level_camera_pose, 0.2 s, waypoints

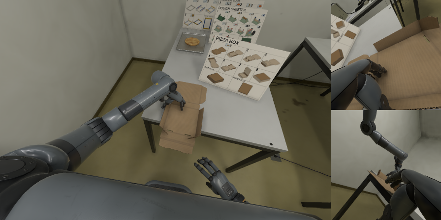R 175 643 95, -37 76 53, -43 -65 63, 96, tips 17 -13 122, 29 106 123, 6 107 125, -18 107 121. L 45 613 457, -19 98 -1, -98 -19 -10, 96, tips 17 13 122, 29 -106 124, 6 -107 124, -18 -107 121. Base. Camera 1363, 0 82 58, 100 0 0
R544661274463576553457435563096t500500500i500500500m500500500r500500500 L511653364481598499402481490096t500500500i500500500m500500500r500500500 B500500500

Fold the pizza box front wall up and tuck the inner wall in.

R542677278460571558460429558096i500499501r500499500 L511656364477597498403477490096m500490498
